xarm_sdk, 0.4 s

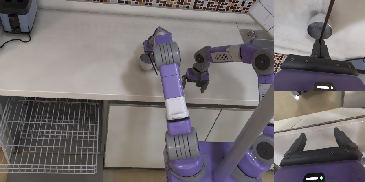R 428 35 945, 0 0 -100, 0 100 0, 94. L 652 240 974, 49 11 -86, -23 97 0, 6. Camera -570 483 2052, 66 -12 -75, -4 -99 12
right.set_servo_cartesian([428.1, 35.2, 945.1, 180.0, 0.0, 180.0])
right.set_gripper_position(850)
left.set_servo_cartesian([652.4, 240.0, 973.9, -179.8, 30.2, -166.5])
left.set_gripper_position(50)

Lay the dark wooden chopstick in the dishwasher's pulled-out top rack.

right.set_servo_cartesian([428.0, 35.2, 945.2, 180.0, 0.0, 180.0])
left.set_servo_cartesian([643.6, 250.5, 996.8, -179.8, 30.0, -166.5])
left.set_gripper_position(57)
